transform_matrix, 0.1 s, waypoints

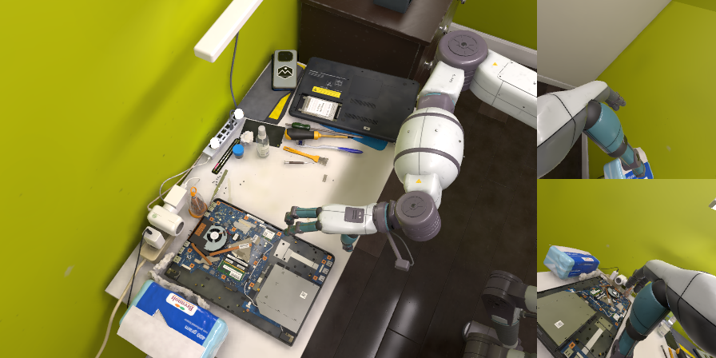R 690 184 907, 44 15 -88, 84 27 47, 119, tips 19 -38 140, 31 119 155, 5 119 153. L 631 606 1034, 95 -22 -22, -20 -97 12, 119, tips 21 13 152, 30 -130 154, 6 -130 154. Camera 555 599 1948, 25 -42 -87, -88 -48 -2
right matrix: -0.309 0.841 0.444 0.690 0.951 0.272 0.146 0.184 0.002 0.467 -0.884 0.907; gripper: 0.119; thumb: 0.019 -0.038 0.140; index: 0.031 0.119 0.155; middle: 0.005 0.119 0.153
left matrix: 0.243 -0.201 0.949 0.631 0.072 -0.972 -0.224 0.606 0.967 0.123 -0.221 1.034; gripper: 0.119; thumb: 0.021 0.013 0.152; index: 0.030 -0.130 0.154; middle: 0.006 -0.130 0.154

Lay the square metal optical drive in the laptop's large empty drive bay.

done
